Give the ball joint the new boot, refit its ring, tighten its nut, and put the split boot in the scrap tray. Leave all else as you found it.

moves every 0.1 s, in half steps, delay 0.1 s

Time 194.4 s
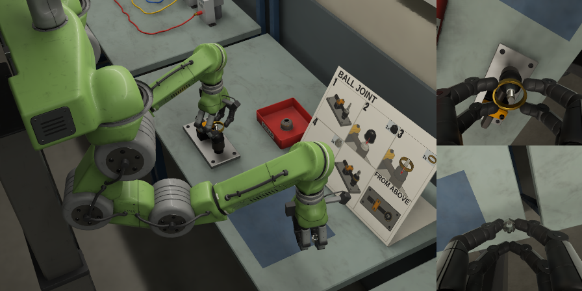C542 R527775466500600500518500402011t519487646i518514646m482505645r482495645e453734460 L474790586500600500435500424029t519524630i518478630m482478630r482522630e407742553

L497514499
L497510499
hold
hold
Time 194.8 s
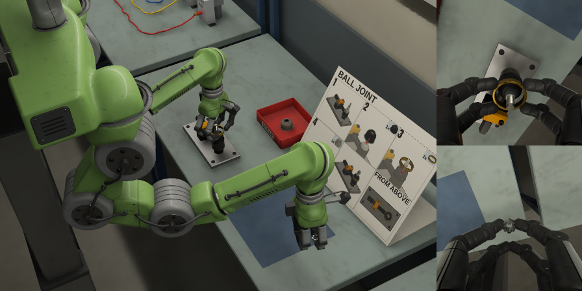C542 R527775466500600500518500402011t519487646i518514646m482505645r482495645e453734460 L474794586500600500435500424029t519524630i518478630m482478630r482522630e406744553

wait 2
L499500498
L499502498
L496504498
L496504498
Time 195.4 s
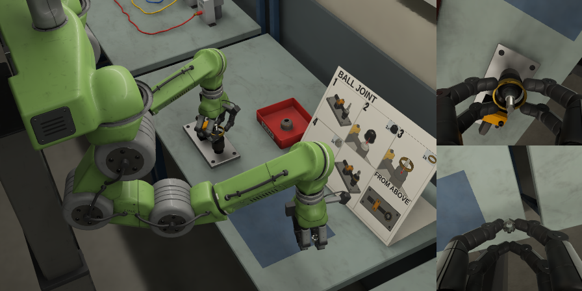C542 R527775466500600500518500402011t519487646i518514646m482505645r482495645e453734460 L474794586500600500435500424029t519524630i518478630m482478630r482522630e406745553

L496506498
L499508498
L500506500
L498504501
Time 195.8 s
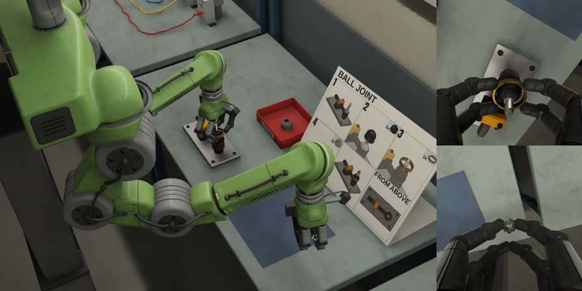C542 R527775466500600500518500402011t519487646i518514646m482505645r482495645e453734460 L474795586500600500435500424029t519524630i518478630m482478630r482522630e406745553

L498504501
L497506499
L497506499
L497506499
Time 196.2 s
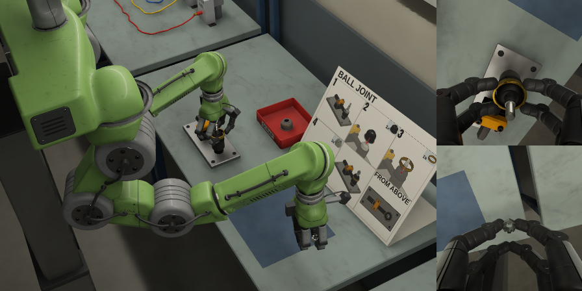C542 R527775466500600500518500402011t519487646i518514646m482505645r482495645e453734460 L474796586500600500435500424029t519524630i518478630m482478630r482522630e405746553

L499506498
L499498498i500504499m500504499r500494498
hold
Lm500504498r500494497
